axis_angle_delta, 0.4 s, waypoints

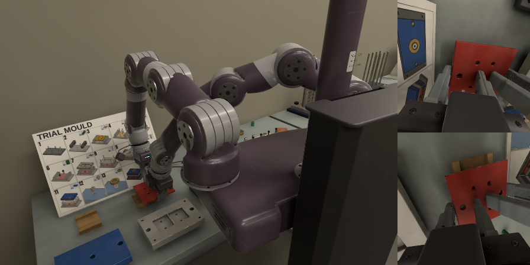R 375 250 45, 37 5 -93, 92 14 37, 37. L 457 262 44, -27 -4 -96, -95 -15 28, 46. Base. Camera -378 393 644, 83 -34 -44, -40 -91 -5

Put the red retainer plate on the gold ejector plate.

right position: 0.3 -0.1 0.5; rotation: 0.43 -0.90 0.10 0.9; gripper: 3.6
left position: -0.7 -0.5 0.3; rotation: -0.21 0.98 0.06 1.2; gripper: 4.5
base: 0.0 0.0 0.0
